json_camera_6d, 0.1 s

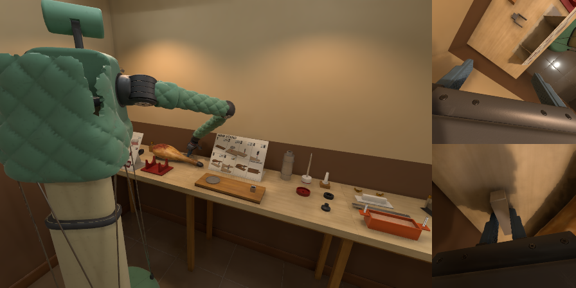R -245 101 1785, -37 82 43, -39 28 -88, 21. L -870 -491 1702, 5 94 32, 5 32 -95, 110. Base. Camera 695, 3 -95 -32
{"right": {"position": [-0.245, 0.101, 1.785], "rotation": [0.844, 0.491, -0.214, -0.386, 0.282, -0.878], "gripper": 0.021}, "left": {"position": [-0.870, -0.491, 1.702], "rotation": [0.997, -0.064, 0.031, 0.050, 0.322, -0.945], "gripper": 0.110}, "base": [0.000, 0.000, 0.000]}

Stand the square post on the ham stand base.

{"right": {"position": [-0.244, 0.096, 1.780], "rotation": [0.845, 0.491, -0.215, -0.387, 0.283, -0.878], "gripper": 0.008}, "left": {"position": [-0.870, -0.491, 1.701], "rotation": [0.998, -0.064, 0.031, 0.050, 0.322, -0.945], "gripper": 0.110}, "base": [0.000, 0.000, 0.000]}
